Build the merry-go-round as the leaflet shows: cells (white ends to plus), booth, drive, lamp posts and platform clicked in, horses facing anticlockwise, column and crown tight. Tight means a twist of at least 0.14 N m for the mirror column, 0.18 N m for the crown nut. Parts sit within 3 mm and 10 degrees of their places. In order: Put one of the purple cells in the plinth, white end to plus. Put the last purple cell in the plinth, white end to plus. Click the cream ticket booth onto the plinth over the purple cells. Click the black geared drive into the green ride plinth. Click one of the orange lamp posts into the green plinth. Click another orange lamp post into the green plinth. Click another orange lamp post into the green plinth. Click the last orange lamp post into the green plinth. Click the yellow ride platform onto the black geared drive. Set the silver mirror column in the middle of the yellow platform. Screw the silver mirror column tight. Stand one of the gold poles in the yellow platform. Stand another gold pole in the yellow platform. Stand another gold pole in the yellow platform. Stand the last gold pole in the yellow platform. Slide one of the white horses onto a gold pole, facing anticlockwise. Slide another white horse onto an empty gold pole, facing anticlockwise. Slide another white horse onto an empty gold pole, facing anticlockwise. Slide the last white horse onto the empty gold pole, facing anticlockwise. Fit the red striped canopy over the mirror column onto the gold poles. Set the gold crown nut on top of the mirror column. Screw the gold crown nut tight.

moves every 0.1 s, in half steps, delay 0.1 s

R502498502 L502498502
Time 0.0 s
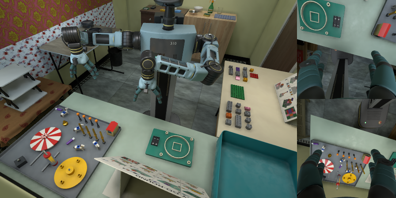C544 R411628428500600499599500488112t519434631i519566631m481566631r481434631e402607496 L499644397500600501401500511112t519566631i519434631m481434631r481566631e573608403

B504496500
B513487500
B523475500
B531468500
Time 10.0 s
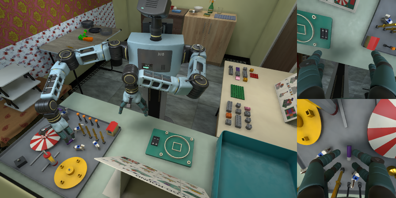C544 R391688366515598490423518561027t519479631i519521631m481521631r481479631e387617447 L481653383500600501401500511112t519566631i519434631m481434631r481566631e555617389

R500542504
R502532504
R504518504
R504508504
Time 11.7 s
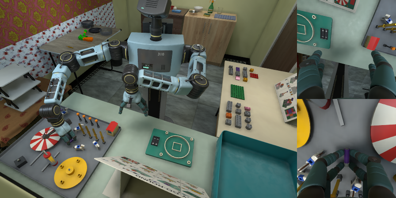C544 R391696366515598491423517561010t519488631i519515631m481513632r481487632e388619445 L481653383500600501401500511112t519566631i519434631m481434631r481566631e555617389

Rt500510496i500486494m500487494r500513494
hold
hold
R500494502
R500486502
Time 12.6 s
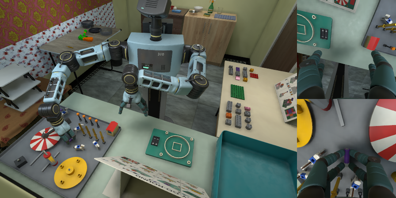C544 R391693366515598490423517561007t519490631i519513631m481512631r481489631e387618446 L481653383500600501401500511112t519566631i519434631m481434631r481566631e555617389

R502480502
R502490502
hold
hold
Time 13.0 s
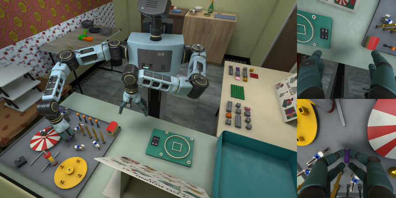C544 R391691367515598490423517561007t519490631i519513631m481512631r481489631e387618447 L481653383500600501401500511112t519566631i519434631m481434631r481566631e555617389

R504468502 L523502486500494500500e520484495
R508434501500496500500 L544504471500486500500e547472491
R520390501500490502500 L569504453500480500500e567464487
R538364501498480504500 L582502446500476500500e578476490
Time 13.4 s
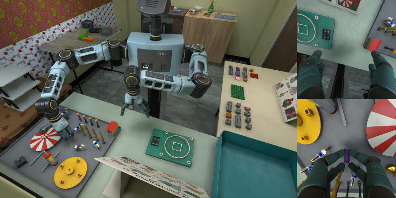C544 R391685367515598491422517561007t519490631i519513631m481512631r481489631e387616447 L484653380500600501400500507112t519566631i519434631m481434631r481566631e558615389

R564368499496468504500 L594500445500472500500
R586390498496454506500 L602496447500470500500
R604430497495436508500 L614496446500468500500
R616462498495422510500 L624496445500466500500
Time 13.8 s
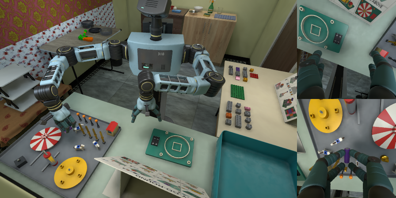C544 R403664366513599491410516541007t519490631i519513630m481512630r481489630e386611448 L502653371500600501401500490112t519566631i519434631m481434631r481566631e575612388

R618486502493410511500 L635500448500464500500
R615494504493406511500 L639500454500462500500
R608496502493406511500e517494461 L644502462500462498500
R604496501495406510500e519492455 L646502468500460498500
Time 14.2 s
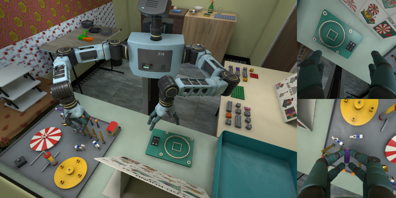C544 R419663367511599493401511498007t519490631i519513630m481512630r481489630e388611444 L520653363499600501404499472112t519566631i519434631m481434631r481566631e589613391

R600496501495406510500t500507497r500510496e523492450 L654500473500458498500
R598496503495406508500t500504499i500494498m500494498r500506498e525496450 L659498479500458498500
R593498505495406508500t500505498i500493497m500493497r500507497e525500452 L662498488500456498500
R482498501500518498500t500501502i500501503m500501503r500500503e497502508 L470500506500508500500
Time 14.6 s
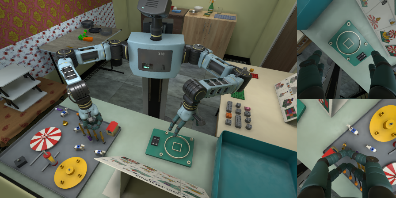C544 R435662367508600495415504448000t519495629i519507628m481506629r481494629e391610437 L545653359499600500413499451112t519566631i519434631m481434631r481566631e606614399

R452500501 L419500512
Ri500500502m500499502r500501502
Ri500496500m500496500r500503500
Rt500502499i500498499m500498499r500502499
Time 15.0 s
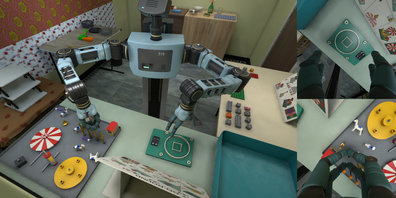C544 R430663367509599494409506460000t519495632i519509631m481508631r481493632e390610438 L538654360499600501410500456112t519566631i519434631m481434631r481566631e604614397

Rt500505498i500493497m500493497r500507497
Rt500509496i500489495m500488494r500512494
R498498502500496502500t500508496i500489495 L508500501500498500500
R488498501500480502500t500495500i500501499m500502499r500499499 L528502498500492500500
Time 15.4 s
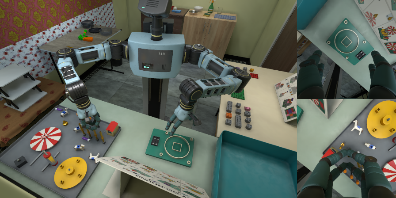C544 R431662367509599494408506461000t519496631i519508631m481506631r481495631e390610439 L538654360499600500410499456112t519566631i519434631m481434631r481566631e604614397

R482496501498460504500t500481501i500520501m500521501r500479501 L558502496500484500500
R476496500496436506500t500471500i500530500m500531500r500468500 L586502496500476500500
R474498500497418508500t500474500m500528500 L604498501500472500500
R472498500497408510500t500482499 L617496506500468500500
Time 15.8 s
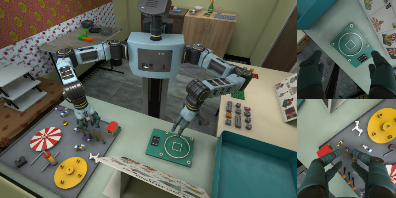C544 R428662367508600495420503440036t519475632i519527632m481526632r481474632e390610439 L547654359499600500414499448112t519566631i519434631m481434631r481566631e609614400

R474498500497404510500 L625494513500464500500
R474500500497402510500i500503500e502498498 L632496521500462500500
R476502500497402508500e502496496 L637498530500460500500
R476502500499400508500r500499500e502494498 L637498540502458500500
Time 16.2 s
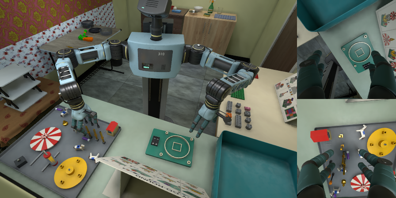C544 R423662366505600496462499408059t519463631i519537631m481538631r481463631e390611439 L567653361498600500426498432112t519566631i519434631m481434631r481566631e621614411

R478504500499402508500 L638498550502456498500
R478504500499402508500 L633498561502454498500
R478504498498402506500 L629500571502452498500
R474502500500400506500 L626500581502452500500
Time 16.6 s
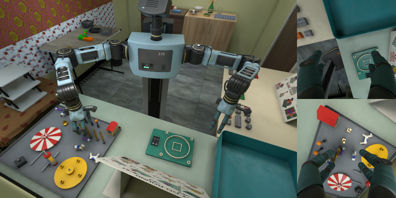C544 R420663366502600497516497401060t519462631i519538631m481538631r481462631e390610439 L589653369498600499445498417112t519566631i519434631m481434631r481566631e632612429

R472504502500400506500 L625500589502452500500
R474506504500402506500 L619500596502452500500
R474508502500402506500 L611500598502452500500e508484640
R472514502502406506500 L601502601502452498500
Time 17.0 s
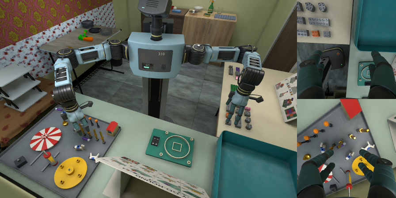C544 R415664366501600498565498424060t519462631i519538631m481538631r481462631e390611439 L608654383498600499469498405112t519566631i519434631m481434631r481566631e638609452

R470526502502414504500 L591502600502454500500
R474552502502438504500e500508498 L577502601502456500500
R482572501500464502500 L565500602502458500500
R490578501500484502500 L553502600502460500500e465498601
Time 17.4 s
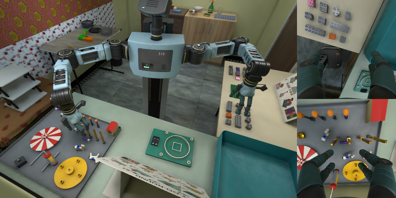C544 R411669365499600500592501460060t519462631i519538631m481538631r481462631e390612439 L623654399498600499494498400112t519566631i519434631m481434631r481566631e636607473

R498568502 L543502597502462500500
R502546504 L536502590502464500500
R502524504 L530502584502468500500
R500510502 L523498575502470500500
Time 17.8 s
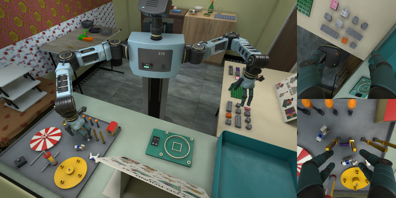C544 R410679365499600500593501464060t519462631i519538631m481538631r481462631e391615438 L630654414498600498516499401112t519566631i519434631m481434631r481566631e629606490

L517498563502476500500
L509498539502484500500
L503498520
R500498500
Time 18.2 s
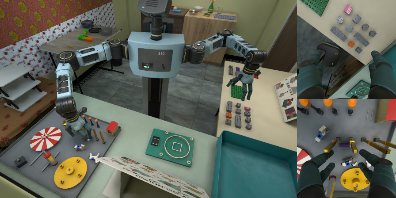C544 R410680365499600500593501464060t519462631i519538631m481538631r481462631e391615438 L632654423499600499528499404112t519566631i519434631m481434631r481566631e622606499

hold
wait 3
R498500502 L500500504
R496500502 L500498504
hold
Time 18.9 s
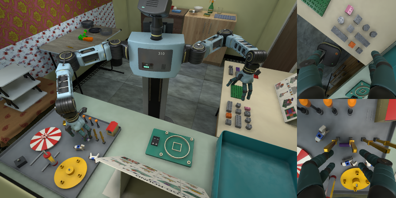C544 R410680365499600500593501464060t519462631i519538631m481538631r481462631e391615438 L632654423499600499529500404112t519566631i519434631m481434631r481566631e622605500

L500498504
hold
hold
hold
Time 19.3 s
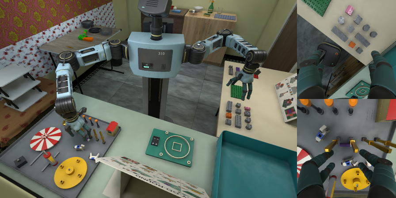C544 R410680365499600500593501464060t519462631i519538631m481538631r481462631e391615438 L632654424499600499529500404112t519566631i519434631m481434631r481566631e622605500

R500514500500498498500
R500528500
R502542500498498498500
R502548500
R502550502
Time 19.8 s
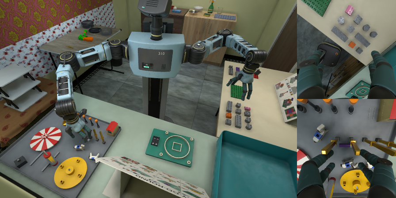C544 R410684365499600500594500465060t519462631i519538631m481538631r481462631e391616437 L632654424499600499529500404112t519566631i519434631m481434631r481566631e622605500

R502550502
R502544502
R502534504
R500520504
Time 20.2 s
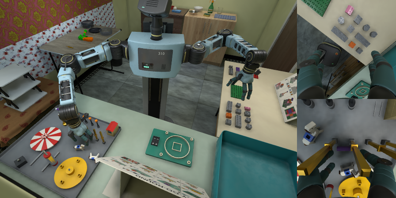C544 R410692365500600499594500465060t519462631i519538631m481538631r481462631e392619437 L632654424499600499529500404112t519566631i519434631m481434631r481566631e622605500

R498510504
hold
hold
hold
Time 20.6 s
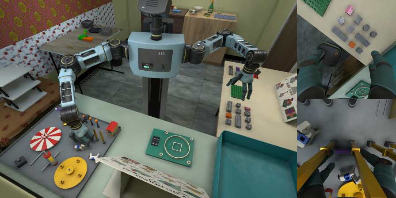C544 R410695365500600499594500465060t519462631i519538631m481538631r481462631e392620437 L632654424499600499529500404112t519566631i519434631m481434631r481566631e622605500

hold
R500502502
R500506502
R498510500
R498510500
R500508500
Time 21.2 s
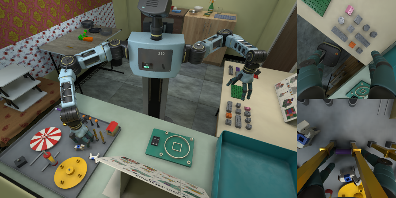C544 R410696365499600499594500465060t519462631i519538631m481538631r481462631e392620436 L632654424499600499529500404112t519566631i519434631m481434631r481566631e622605500

R500506500
R500506502
R500508502
hold
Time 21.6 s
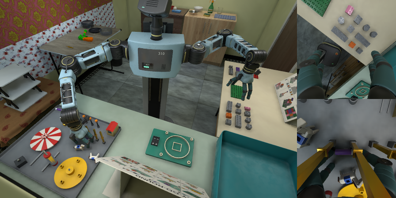C544 R410697365500600499594500465060t519462631i519538631m481538631r481462631e392621436 L632654424499600499529500404112t519566631i519434631m481434631r481566631e622605500

R500498502
hold
hold
hold
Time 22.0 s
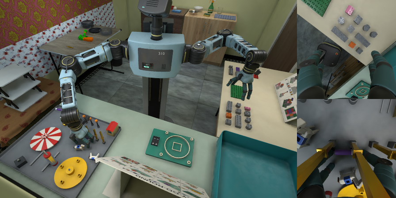C544 R410697365499600499594500465060t519462631i519538631m481538631r481462631e392621436 L632654424499600499529500404112t519566631i519434631m481434631r481566631e622605500

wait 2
R498500502t500505500i500495500m500495500r500505500
hold
Rt500505500i500495500m500495500r500505500
Rt500505500i500495500m500495500r500505500
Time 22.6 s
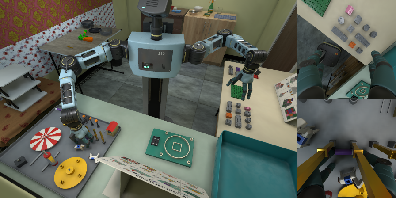C544 R410697365499600499594500465054t519465631i519535631m481535631r481464631e392621436 L632654424499600499529500404112t519566631i519434631m481434631r481566631e622605500

Rt500505500i500495500m500495500r500505500
Ri500495500r500505500
Ri500494499m500495499r500505499
Rt500507499i500487498m500489498r500510498
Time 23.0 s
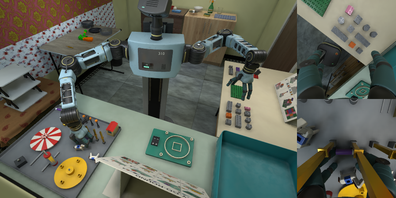C544 R410697365499600499594500465048t519469631i519533631m481530631r481469631e392621436 L632654424499600499529500404112t519566631i519434631m481434631r481566631e622605500

Rt500511498i500482496m500485497r500514497
Rm500488497r500512497
Rt500513498i500482496m500491498r500510498
Rt500510498i500486497m500499500r500501500
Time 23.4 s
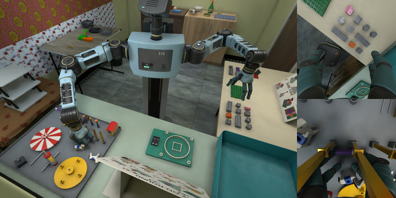C544 R410697365499600499594500465045t519469631i519531631m481518629r481481629e392621436 L632654424499600499529500404112t519566631i519434631m481434631r481566631e622605500

Rt500508499i500489499m500504502r500496502
Rt500506499i500491499m500508502r500492502
Rt500505499i500493499m500508502r500492502
Rt500504499i500494499m500507501r500493501
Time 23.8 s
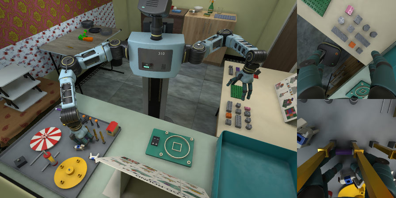C544 R410697365499600499594500465046t519470631i519531631m481518629r481481629e392621436 L632654424499600499529500404112t519566631i519434631m481434631r481566631e622605500

Rt500503500i500495499m500505501r500495501
R498494502
R498488502t500506500i500491499m500499500r500502500
R498478502t500508499i500488498m500495499r500505499
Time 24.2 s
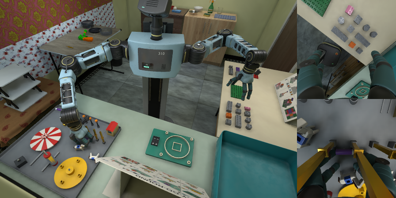C544 R410697365500600499594500465047t519469631i519532631m481525631r481474631e392621436 L632654424499600499529500404112t519566631i519434631m481434631r481566631e622605500

R500470502
R500468504t500507498i500490498m500498499r500502499
R500472504t500505499i500492499m500502500r500498500
R502482504t500504499i500493499m500504501r500496501
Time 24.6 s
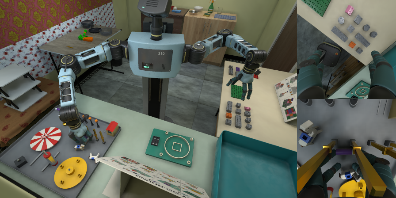C544 R410693365499600499594500465046t519470631i519532631m481521630r481478630e392620437 L632654424499600499529500404112t519566631i519434631m481434631r481566631e622605500

Rt500503500i500494499m500504501r500496501
R500496502m500503501r500497501
Rt500504499i500493499m500501500r500499500
Rt500506499i500491499m500498500r500502500
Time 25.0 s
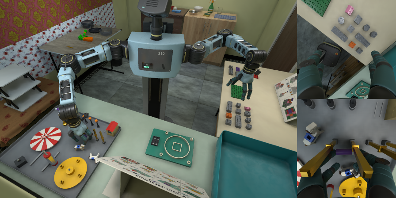C544 R410691365500600499594500465047t519469631i519532631m481525631r481475631e391619437 L632654423499600499529500404112t519566631i519434631m481434631r481566631e622605500

Ri500490499
R500484502t500509498i500485497m500493498r500507498
R498458500t500513497i500480495m500488496r500512496
R500420498i500479495
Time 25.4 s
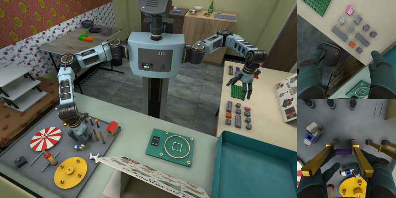C544 R410691365500600499594500465046t519470631i519532631m481523630r481477630e391619438 L632654424499600499529500404112t519566631i519434631m481434631r481566631e622605500

R500380498
R506374502i500480495m500497499r500503499
R514394503502504500500
R536424503502510500500
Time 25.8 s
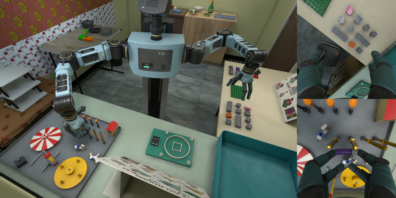C544 R410675365499600498594500465045t519470631i519531631m481513627r481487627e390615439 L632654424499600499529500404112t519566631i519434631m481434631r481566631e622605500

R568446501502522500500e508480477
R604458503502536500500e518482469
R633470507500552500500e523484458
R651482511502568500500
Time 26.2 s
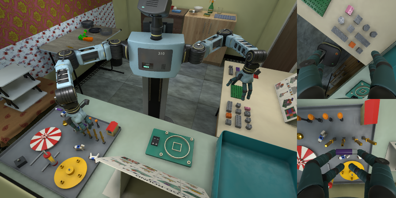C544 R419665365499600499590500456045t519470631i519531631m481512627r481487627e391611436 L632654423499600499529500404112t519566631i519434631m481434631r481566631e622605500

R657496511502578498500
R659506509500586498500
R661514507500590498500
R663520506500590498500e567506423
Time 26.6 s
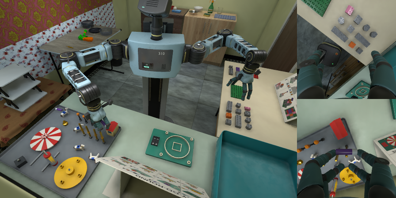C544 R443663367498600500565501424045t519470631i519531631m481512627r481487627e397611427 L632654424499600499529500404112t519566631i519434631m481434631r481566631e622605500

R663524506500590498500e579504422
R661530507500588498500
R659538505500586498500
R657548505500580498500
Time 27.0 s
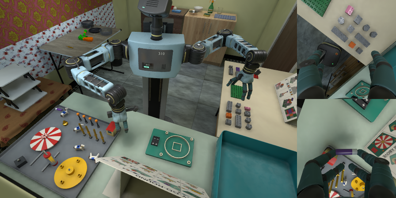C544 R469666368498600501521501402045t519470631i519531631m481512627r481487627e410612415 L632654424499600499529500404112t519566631i519434631m481434631r481566631e622605500

R655558505500570498500
R639568506500556498500e607534454
R611578508500540498500e588536470
R575580507498526498500e563538483
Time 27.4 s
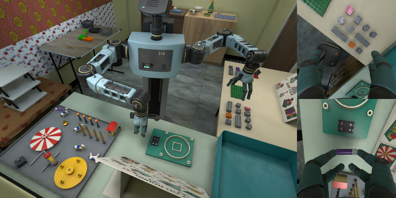C544 R494675369498600502480502402045t519470631i519531631m481512627r481487627e428616405 L632654423499600499529500404112t519566631i519434631m481434631r481566631e622605500

R538574503e538536493
R514556499e518526499
R502534498
hold
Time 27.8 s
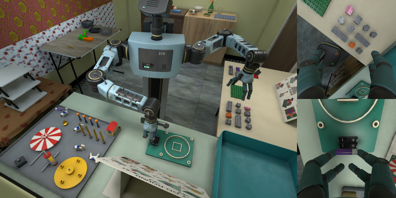C544 R503687369499600502469502405045t519470631i519531631m481512627r481487627e436622403 L632654424499600499529500404112t519566631i519434631m481434631r481566631e622605500

R500504500
hold
hold
hold
R498500502
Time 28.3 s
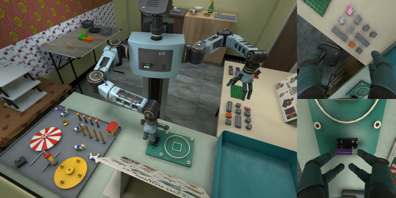C544 R504689369499600502469501405045t519470631i519531631m481512627r481487627e437622403 L632654424499600499529500404112t519566631i519434631m481434631r481566631e622605500

R498504502
R498506500498500502500
R500508500
R500510500
R500510500
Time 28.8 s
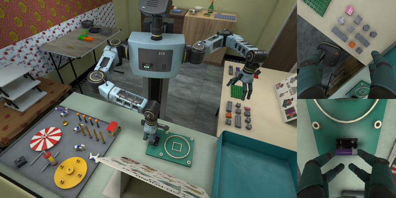C544 R504690369498600501469501405045t519470631i519531631m481512627r481487627e437623403 L632654424499600499529500404112t519566631i519434631m481434631r481566631e622605500

R498512500
R498510500
R498510502
R498506502
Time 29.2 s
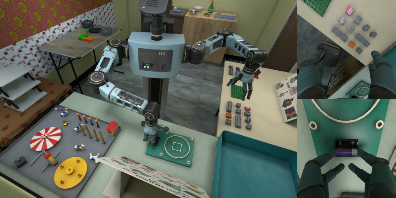C544 R504692368498600501469500405045t519470631i519531631m481512627r481487627e438624403 L632654424499600499529500404112t519566631i519434631m481434631r481566631e622605500

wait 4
Rt500509498i500484496
Rt500503499i500495499
Rt500499500i500501500m500501500r500499500
Rt500497500i500503500m500503500r500497500
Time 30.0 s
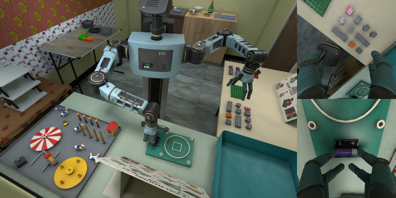C544 R504693369498600501469500405046t519470631i519532631m481512627r481487627e438624403 L632654424499600499529500404112t519566631i519434631m481434631r481566631e622605500

Rt500495500i500505500m500506500r500494500
Rt500491500i500508500m500518503r500483503
Rt500495501i500505500m500519504r500482504
Rt500499500i500500499m500516503r500484503
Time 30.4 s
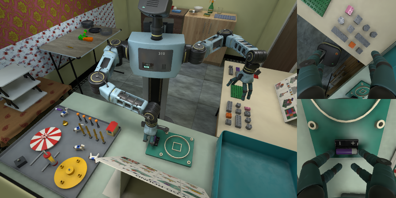C544 R504693369498600501469500405059t519463631i519538631m481522628r481478628e438624403 L632654424499600499529500404112t519566631i519434631m481434631r481566631e622605500

Rt500502500i500497500m500510502r500490502
R498496502
R498494502
R498488502r500498500
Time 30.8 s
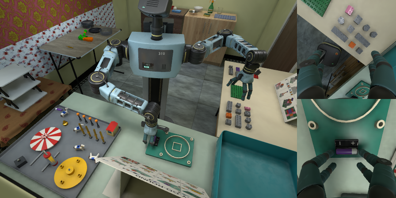C544 R504693369498600501469500405057t519464631i519536631m481535631r481465631e438624403 L632654424499600499529500404112t519566631i519434631m481434631r481566631e622605500

R498484502m500501500
R498480500500498500500
R498480500500498498500
hold
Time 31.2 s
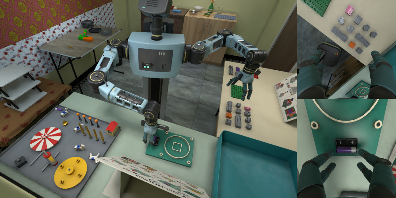C544 R504690368498600501470500405056t519464631i519536631m481536631r481464631e437623403 L632654424499600499529500404112t519566631i519434631m481434631r481566631e622605500

R498492502
hold
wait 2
Rt500505500i500495500m500495500r500505500
hold
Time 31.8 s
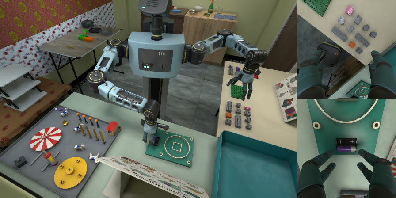C544 R504689368499600501470501405056t519464631i519536631m481536631r481464631e437623403 L632654424499600499529500404112t519566631i519434631m481434631r481566631e622605500

Rt500505500i500495500m500495500r500505500
Rt500505500i500495500m500495500r500505500
Rt500505500i500495500m500495500r500505500
Rt500505500i500495500m500495500r500505500
